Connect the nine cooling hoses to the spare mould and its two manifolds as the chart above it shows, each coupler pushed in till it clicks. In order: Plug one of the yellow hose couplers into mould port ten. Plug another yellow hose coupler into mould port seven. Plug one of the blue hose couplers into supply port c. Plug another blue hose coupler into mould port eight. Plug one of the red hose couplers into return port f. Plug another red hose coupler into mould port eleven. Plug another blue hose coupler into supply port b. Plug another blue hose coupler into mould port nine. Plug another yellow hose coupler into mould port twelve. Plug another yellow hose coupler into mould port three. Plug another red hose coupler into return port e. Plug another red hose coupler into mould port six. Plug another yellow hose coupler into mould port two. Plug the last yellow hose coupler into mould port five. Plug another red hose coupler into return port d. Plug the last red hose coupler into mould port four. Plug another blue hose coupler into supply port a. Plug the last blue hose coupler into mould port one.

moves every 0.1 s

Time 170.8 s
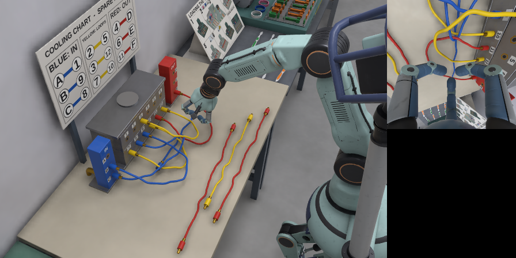C547 R503757512474593526450464579019t500482632i515508632m485509632e583653461

R537507508498530502500t500501500i501501501m499501501
R536509508498530502500t500500501
R536510508498530503500t500498502
R535512508499530503500
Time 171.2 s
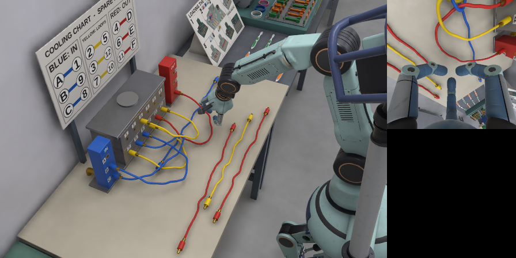C547 R519761516483593532492466594019t500482633i515509632m485509632e589651460

R534516508500530503500
R535523509500529503500
R531527508500525503500
R521529506500519502500
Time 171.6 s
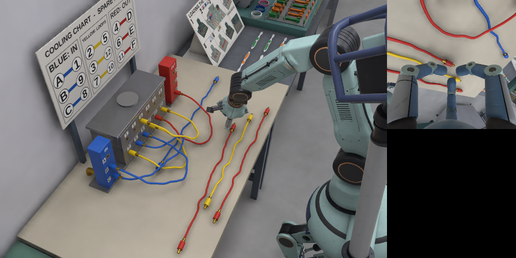C547 R532770520492593537527467590019t500482633i515509632m485509632e589651461

R511524504501512501500
R504513501
R501503499500501500500
hold
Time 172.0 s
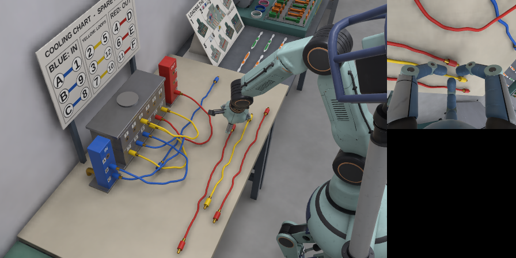C547 R535776520495592538537467587019t500482633i515509632m485509632e586653464

hold
Rt500512505
Rt500515502
Rt500521492
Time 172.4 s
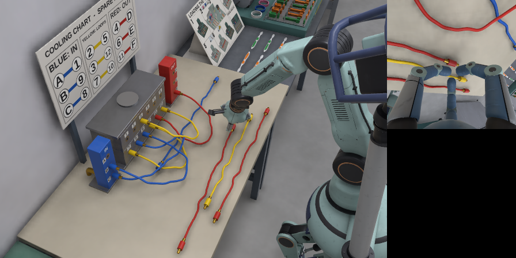C547 R535776520495592538537467587011t500494636i515509632m485509632e586653464

Rt500524483
Rt500523481
Rt500520479
Rt500515481
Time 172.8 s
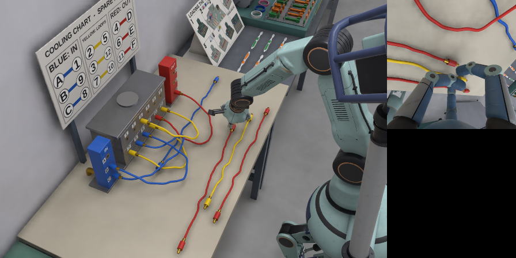C547 R535776520495592538537467587022t500522612i515509632m485509632e586653464

hold
hold
R499522501500501500500
R498541502
